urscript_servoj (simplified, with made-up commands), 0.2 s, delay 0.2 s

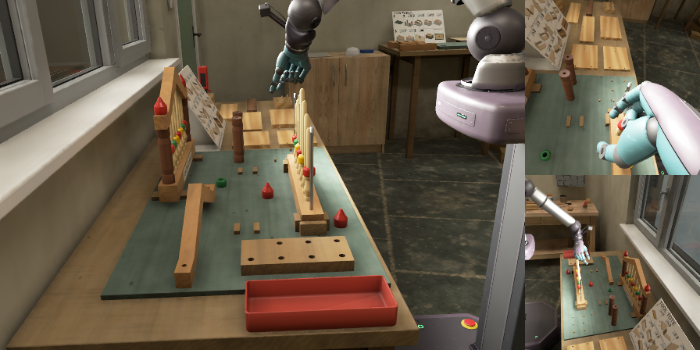R joints 46 33 38 109 102 -57 -19, 510 -244 295, 44 -11 -89, -38 -92 -7, 24, tips 15 20 124, 15 74 126, 6 44 74, -10 40 66, -21 39 59. Torso joints 731. Base. Camera 583 988 510, -2 -94 -35, -100 3 -3
servoj([0.8053, 0.5784, 0.6606, 1.8938, 1.7766, -0.9884, -0.3292])
rq_move(192)
set_thumb([0.015, 0.020, 0.124])
set_index([0.015, 0.074, 0.126])
set_middle([0.006, 0.044, 0.074])
set_ring([-0.010, 0.040, 0.066])
set_little([-0.021, 0.039, 0.059])
set_torso([0.731])
set_base([0.000, 0.000, 0.0000])

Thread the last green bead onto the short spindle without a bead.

servoj([0.6122, 0.9195, 0.5378, 1.6171, 1.6269, -1.0696, -0.1688])
rq_move(182)
set_thumb([0.015, 0.018, 0.124])
set_index([0.015, 0.076, 0.126])
set_base([0.000, 0.000, 0.0001])
